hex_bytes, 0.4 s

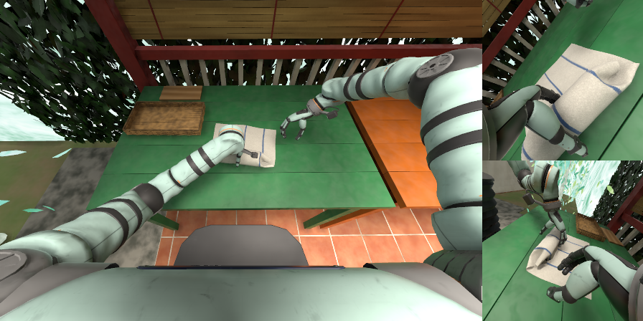R 196 497 406, -8 91 -40, -96 4 27, 34, tips 13 16 104, 17 62 105, 4 63 105. L -7 573 361, -3 99 -17, -17 -17 -97, 81, tips 13 8 104, 18 -86 105, 3 -87 105. Base. Head 0 55. Camera 607, 0 86 51, 100 0 0

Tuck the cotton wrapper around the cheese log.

80080080080080080093A8008008008008008008008008008008107F4A3C7F57FE000800800800800800800800800800800800800800800
